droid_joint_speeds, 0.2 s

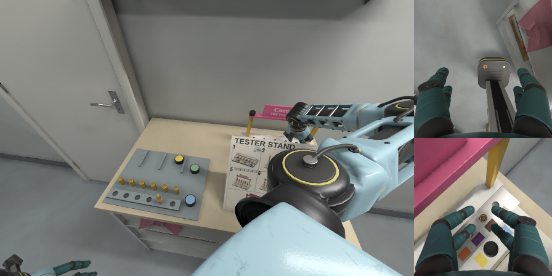R joints 76 122 -110 94 -121 55 4, 123 -751 121, -14 -49 -86, -97 26 1, 27, tips 19 -22 131, 19 22 131, -19 22 131, -19 -22 131. L joints 49 47 -67 119 -118 96 -24, 383 149 119, 0 0 -100, 0 -100 0, 112, tips 19 66 131, 19 -66 131, -19 -66 131, -19 66 131. Torso joints 812. Base. Head -50 45. Camera 104 -65 665, 45 -55 -70, -77 -64 0

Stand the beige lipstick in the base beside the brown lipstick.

[-0.05, -0.16, 0.27, 0.42, -0.05, 0.89, 0.84, 0.75, 0.000, 0.000, 0.000, 0.000, 0.000, 0.000, 0.000, 0.000, 0.000, 0.000, 0.000, 0.000, 0.01, -0.02, 0.00, -0.01, 0.00, 0.01, 0.00, 0.00, 0.000, 0.000, 0.000, 0.000, 0.000, 0.000, 0.000, 0.000, 0.000, 0.000, 0.000, 0.000, -0.002, 0.000, 0.000, 0.00, 0.00, 0.00]
